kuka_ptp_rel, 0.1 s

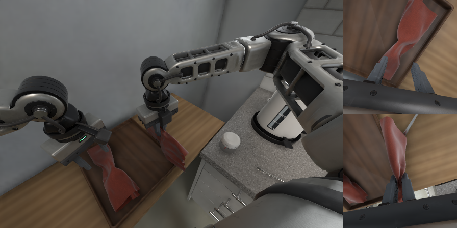R joints 96 34 -99 114 -88 82 -115, 376 -96 97, 0 0 -100, 26 -97 0, 10. L joints 84 38 -86 120 -94 93 -59, 354 105 102, 0 0 -100, -62 78 0, 50. Torso joints 479. Base. Head -22 45. Camera 115 -30 444, 66 -27 -71, -37 -93 0

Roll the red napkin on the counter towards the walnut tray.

R: PTP_REL {A1 0.53, A2 0.27, A3 -0.89, A4 -0.70, A5 0.27, A6 -0.70, A7 -2.61}
R: GRIP(9.7)
L: PTP_REL {A1 0.06, A2 -0.01, A3 0.06, A4 -0.01, A5 0.09, A6 0.06, A7 0.01}
